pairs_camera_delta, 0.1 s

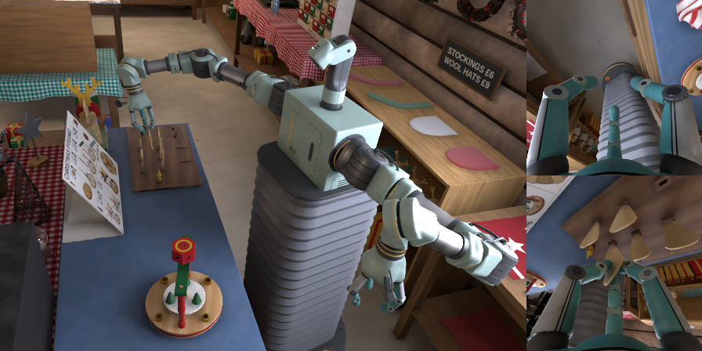R -462 -182 1681, 16 89 42, 68 -41 61, 0, tips 0 -11 146, 6 4 145, -5 4 145. L 241 273 956, -12 80 59, -92 14 -37, 55, tips 0 36 147, 31 -18 147, -30 -18 147. Base. Camera 1066, 10 -80 -59

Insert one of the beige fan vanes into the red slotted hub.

R: position x=+21 y=+30 z=-55 rotation rx=-6.8 ry=-8.5 rz=-14.3 grip=+6 thumb thumb_x=+0 thumb_y=+16 thumb_z=-9 index index_x=-18 index_y=-11 index_z=-13 middle middle_x=+17 middle_y=-11 middle_z=-13 | L: position x=+0 y=+0 z=+0 rotation rx=+0.0 ry=+0.0 rz=+0.0 grip=-1 thumb thumb_x=+0 thumb_y=+1 thumb_z=-1 index index_x=-1 index_y=+0 index_z=-1 middle middle_x=+0 middle_y=+0 middle_z=-1 | base forward=+0 left=+0 turn_left=+0.0
